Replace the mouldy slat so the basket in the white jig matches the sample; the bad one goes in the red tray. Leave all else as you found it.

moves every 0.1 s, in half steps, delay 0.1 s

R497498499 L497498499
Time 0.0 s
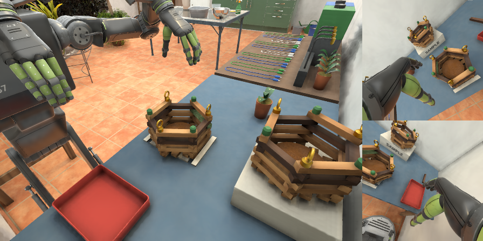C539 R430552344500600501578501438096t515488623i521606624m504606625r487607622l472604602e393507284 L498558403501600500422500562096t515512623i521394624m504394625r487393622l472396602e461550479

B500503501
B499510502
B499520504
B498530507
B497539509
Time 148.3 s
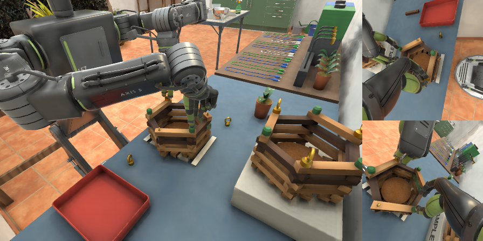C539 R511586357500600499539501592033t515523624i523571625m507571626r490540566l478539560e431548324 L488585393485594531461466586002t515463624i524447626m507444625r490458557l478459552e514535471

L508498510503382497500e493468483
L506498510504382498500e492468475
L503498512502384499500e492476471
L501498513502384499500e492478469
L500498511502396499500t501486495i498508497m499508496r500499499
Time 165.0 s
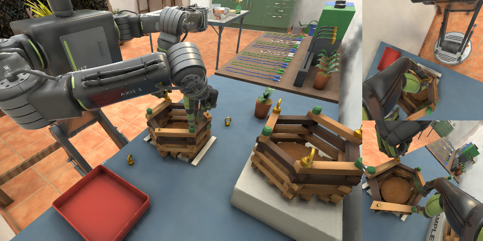C539 R511586358500600499539501592034t515523625i523571625m507571626r490540566l478539560e431548324 L487585394531594513586466537006t515464625i524446626m507438625r490460566l479461559e515542464

L500500500500474500500t501493497i499508497m499505498r500499498l500500499
L501500497500446500500t502490496i498510497m499507498r500500497l500500497
L505498496499416498500t502489496r500500497l501500497e500482528
L505498496501394497500t503487496m500507498r500500497
Rt501499500 L507498497502384499500t503486495i497509496m500508497r500500497l501499498
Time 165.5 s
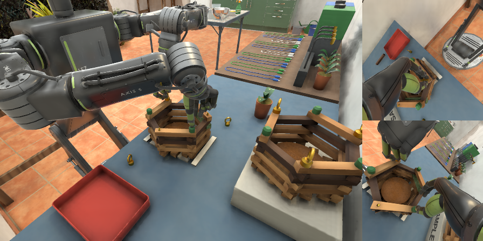C539 R510586358500600499539501592033t515523625i523571625m507571626r490540566l478539560e431548324 L487585394519594529550465579003t514463624i524449626m506440625r490460562l479461556e515539468

L509498501500384500500t503485495l500500498
L510498503499384498500r500500497l500500498
L508498503501382497500l500500498e495468504
L509498505502382499500
L507498506502384499500t503486495i498510496m499508496r500499498l500499498
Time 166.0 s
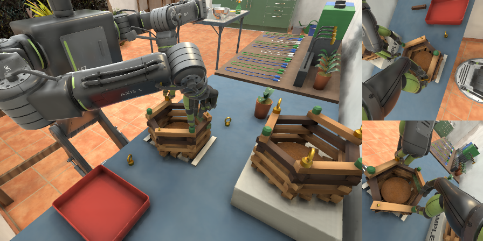C539 R511586358500600499539501592034t515523624i523571625m507571626r490540566l478539560e431548324 L488585394482594529452466580002t515462624i523449626m507440625r490460559l479460553e514532471

Rt501499501 L506498509502384499500e491470478
L504498509502384499500t502487496i498509497m499507497r500499498e491470473
L501498508502384499500t502489496i498507497m499506498r500499499l500499499e491476467
L501498508502388499500m500505498e490480465
L499498507502406499500t501490496i499505498m500505498r500499499
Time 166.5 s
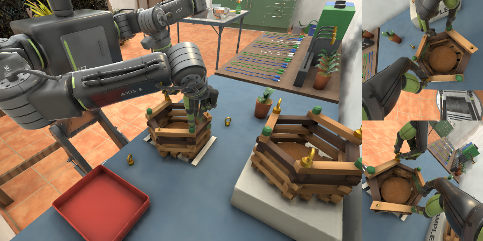C539 R511586358500600499539501592034t515522624i523571625m507571626r490540566l478539560e431548324 L488585394466594497406466494002t516463624i523451625m506441625r490459557l478459551e512526464

L498498505502430499500t501492498i500503499m500503499
L499498503500462500500t500497500i500501500m499501500
Lt500501500i500499500m499499500r500501501
L500498500501498502500t500502500i499496500m500497500
Lt500504499i500494500m500495499
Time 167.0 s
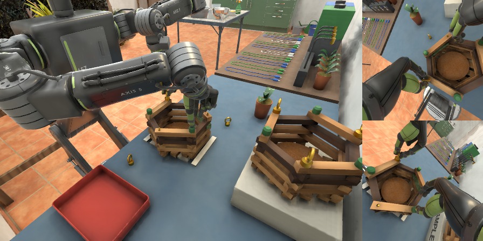C539 R511586358500600499539501592034t515522625i523571625m507571626r490540566l478539560e431548324 L488585395468594486414466463007t515466625i523449625m506439625r490459557l478458551e511525461

Lt500516499i501478500m500484500r500501504l500502504
Lt500523499i500474500m500481500l500501503
Lt500516500i500480500m500488501r500500507l501502505
Lt500506501l501501504
Ll501501504
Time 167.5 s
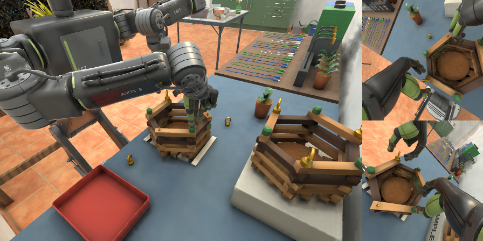C539 R511586358500600499539501592034t515522625i523571625m507571626r490540566l478539560e431548324 L488585395468594487414465463050t515487624i523422625m506421625r491460564l479461557e511525461

Lt500499500i500499500r500500502l500500502
Ll500500502
L500498500500504500500l500500501
Rt502499500 L499500498500528500500
L498500496500556500500
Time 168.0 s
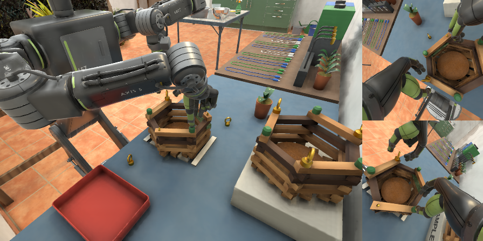C539 R511586358500600499539501592034t515522624i523571625m507571626r490540566l478539560e431548324 L488585395467594490411465471049t515486624i524421625m506421625r491460566l479461559e511525462

L498498494498584501500
L497498493498604501500e508514531
Rt501499500 L498500494498614501500e506514532
L496498495497616499500
L493498494497616499500
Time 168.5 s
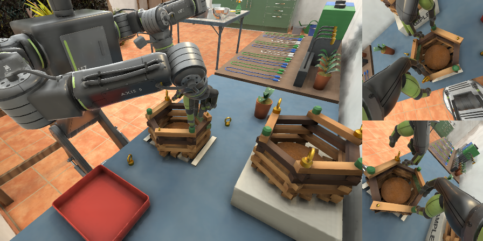C539 R511586358500600499539501592034t515522624i523571625m507571626r490540566l478539560e431548324 L488585394472594521425465557049t515486624i523421625m506421625r491460566l479461559e513530469

L491498495500616500500
Rt501500501 L492498497500616500500e506526509
L491498499498616501500t500495500i500505500m500505500
L492498501498616501500
Rt501500501 L493498503498616501500t500495500i500505500m500505500e502522484
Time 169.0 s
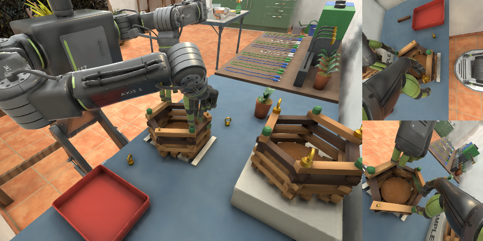C539 R511586358500600499539501592034t515522624i523571625m507571626r490540566l478539560e431548324 L487585394506594534517466592042t515482624i524425625m506425625r491460566l479461559e515537470

L493498505500616500500t500496500i500505500m500505500e501518476
L493498505500612500500t500496500i500505500m500505500e501516476
Rt501501500 L495500504498594501500t500496500i500505500m500505500
L497500503498570501500t500496500i500505500m500505500
L498498501500538500500t500496500i500505500m500505500
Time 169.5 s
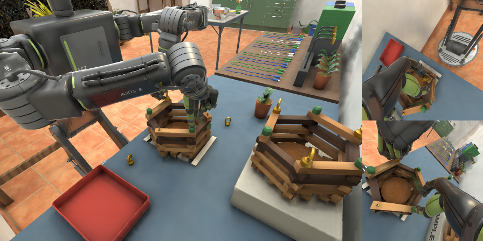C539 R511586358500600499539501592034t515523624i523571625m507571626r490540566l478539560e431548324 L487585394531594515584466542029t515476624i524432625m506432625r491460566l479461559e515542465

Lt500496500i500505500m500505500
Rt501500501 L498498501500502500500t500496500i500505500m500505500
Lt500496500i500505500m500505500
Lt500496500i500506500m500506500
Lt500496500i500506500m500500499
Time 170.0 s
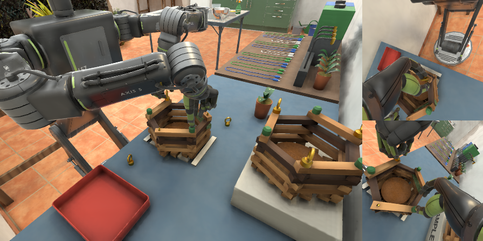C539 R511586358500600499539501592033t515523625i523571625m507571626r490540566l478539560e431548324 L487585394531594513587466537016t515470624i524440626m506438626r491460566l479461559e515542464

Lt500495500i500506500
Lt500495500i500506500
Lt499495500i500506500
Lt499495500
Rt501499500 Lt500495500i500502499
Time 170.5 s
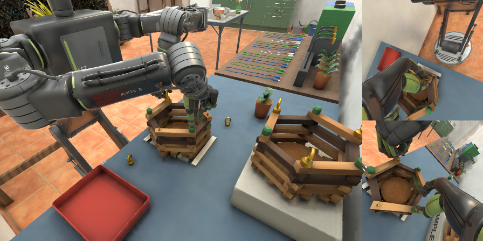C539 R511586358500600499539501592033t515523625i523571625m507571626r490540566l478539560e431548324 L487585394531594513587466537006t515464625i524448626m506437625r491460566l479461559e515542464

Lt501497499i499505499m500501500
Lt502491496i498508497m500504498r500500498l500500498
Lt502489496i497509497m500506498r500500497l501500497
L501500502
Li498509497r500500497l501499497
Lt502489496r499500497
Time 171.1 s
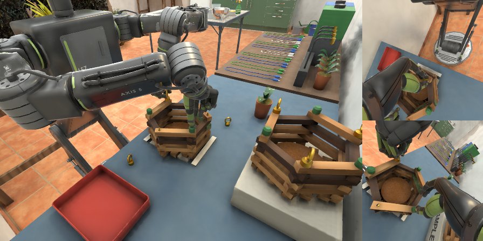C539 R511586358500600499539501592034t515523624i523571625m507571626r490540566l478539560e431548324 L487585394531594513587466537003t514462624i524449626m506439625r491460563l479461557e515542464

Lt503487495i497510496m500505498l500500498
Lt503485495m500506498r500500497l500500498
Lt503484494i497510495l500500498
L503498501502486499500i497511496r500499497l500499498
L502498499502460499500l500499498
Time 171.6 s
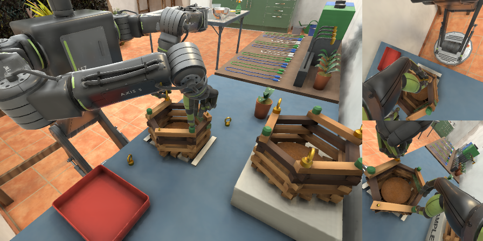C539 R511586358500600499539501592034t515523624i523571625m507571626r490540566l478539560e431548324 L487585394531594514586466538002t514462624i524449626m507439625r490460559l479460553e515542464

L504498498499430498500
L506500498501402497500t504485494m499507497r500499499l500499499e500476532
L508500499501388497500
L508498499501384497500
L509500501502382499500t505485495i498510496r499499499
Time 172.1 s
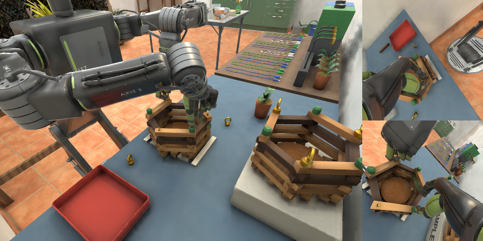C539 R510586358500600499539501592033t515523624i523571625m507571626r490540566l478539560e431548324 L487585394512594532533466588002t514462624i523450626m507439625r490458557l478459551e515537470

L510500504500380500500
Rt502498500 L509498507501382497500
L507498508501384497500e493470488
L505498507502382499500i498507497m499508497r500499500e492466481
Rt501499501 L501496508502382499500e491470473
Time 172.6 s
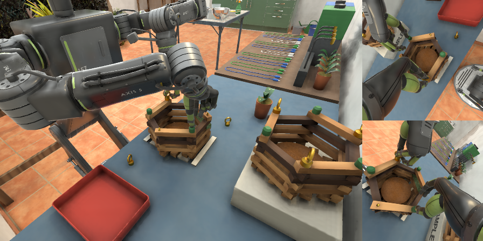C539 R511586358500600499539501592035t516522624i523571625m507571626r490540566l478539560e431548324 L489585394476594525435466568000t514461624i524453625m506439625r490458556l478459551e513530470

L500496506502384499500t504487495i498504498e492476469
Rt501500501 L500496506502384499500t504491497i498503499m500504498
Rt501500501 L500496506501396497500t505491497
Rt501500501 L502496504501418497500t506489496m500505498
L503496501500446500500t503494498i500502499m500503499
